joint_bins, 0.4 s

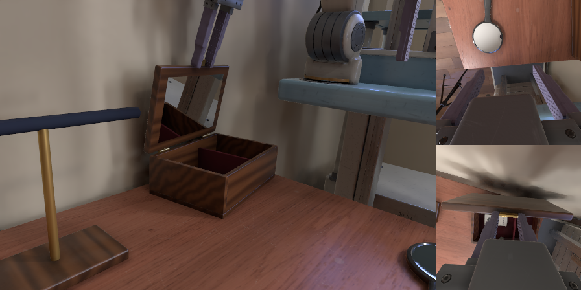R joints 6 4 125 -22 48 87, 600 -286 231, 5 -28 -96, -98 -19 0, 30. L joints -24 -3 124 0 59 24, 542 66 262, 0 0 -100, 0 -100 0, 80. Torso joints 655. Camera 1026 130 249, -73 -63 -28, -67 74 6

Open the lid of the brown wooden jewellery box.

132 131 126 119 127 130 140 128 128 128 128 128 128 255 128
